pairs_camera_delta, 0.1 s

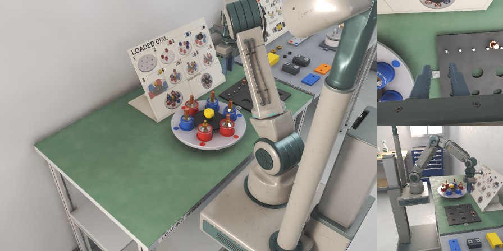R 157 -227 1418, 0 77 63, 66 -48 58, 27. Base. Camera 885, 0 -76 -64

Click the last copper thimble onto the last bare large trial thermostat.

position x=+40 y=-8 z=+53 rotation rx=+0.3 ry=+0.0 rz=+0.0
